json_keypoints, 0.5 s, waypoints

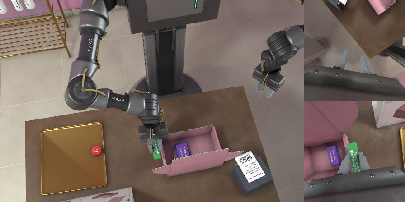R 532 -167 931, 37 0 -93, 0 -100 1, 27. L 426 301 1034, 13 0 -99, -81 -57 -11, 40. Base. Camera 1062 -228 2391, -45 5 -89, 19 98 -4
{"right": {"points": [488.4, -166.6, 1042.6, 532.1, -143.7, 930.7, 532.3, -190.4, 931.0]}, "left": {"points": [409.5, 301.4, 1152.5, 401.2, 283.9, 1030.4, 450.0, 318.2, 1036.9]}, "base": [0.0, 0.0, 0.000]}

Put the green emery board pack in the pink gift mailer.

{"right": {"points": [514.2, -58.2, 1019.8, 558.1, -48.0, 908.2, 558.2, -68.9, 908.2]}, "left": {"points": [409.4, 301.2, 1152.7, 401.1, 283.6, 1030.5, 449.9, 317.9, 1037.0]}}
